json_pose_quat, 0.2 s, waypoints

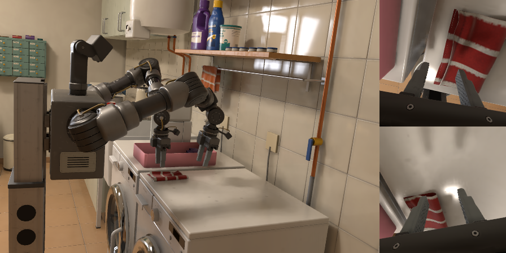R 571 -9 944, -14 9 -99, 10 -99 -11, 50. L 418 109 906, 3 -2 -100, 10 -99 2, 47. Base. Camera -46 -1429 1375, 35 92 -18, 94 -34 8
{"right": {"position": [0.571, -0.009, 0.944], "rotation": [0.049, -0.995, -0.053, 0.069], "gripper": 0.050}, "left": {"position": [0.418, 0.109, 0.906], "rotation": [0.009, 0.999, 0.051, 0.015], "gripper": 0.047}, "base": [0.000, 0.000, 0.000]}

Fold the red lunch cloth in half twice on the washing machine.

{"left": {"position": [0.407, 0.107, 0.899], "rotation": [0.029, 0.998, 0.051, 0.011], "gripper": 0.039}}
